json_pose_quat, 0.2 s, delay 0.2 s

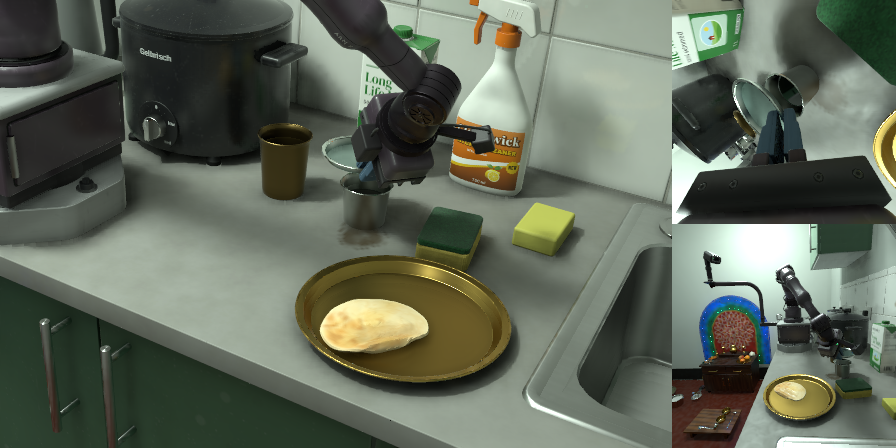R 403 171 96, -50 42 -76, 58 -49 -65, 5. Camera 806 -708 552, -40 78 -49, 87 49 6
{"arm": {"position": [0.403, 0.171, 0.096], "rotation": [0.316, -0.850, -0.395, 0.146], "gripper": 0.005}}

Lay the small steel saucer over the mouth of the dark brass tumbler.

{"arm": {"position": [0.321, 0.178, 0.123], "rotation": [0.317, -0.850, -0.395, 0.148], "gripper": 0.000}}
